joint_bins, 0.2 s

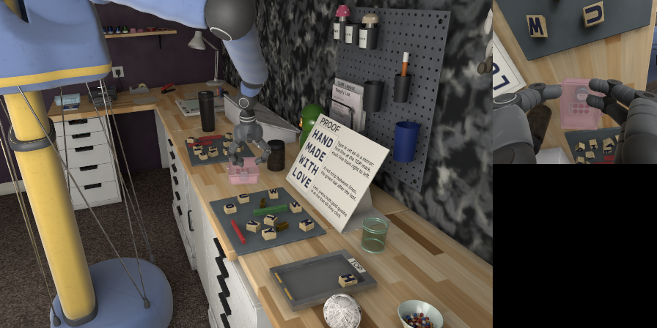R joints 70 59 -109 110 -53 -20 -18, 584 -358 845, 4 8 -100, -89 45 0, 41, tips 0 -32 159, 15 31 160, -15 31 161. Torso joints 933. Base. Camera -36 -1573 1460, 41 82 -41, 89 -46 -4

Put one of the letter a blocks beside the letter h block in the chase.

126 110 133 130 120 123 154 69 128 128 128 128 128 128 128 128 128 128 128 128 128
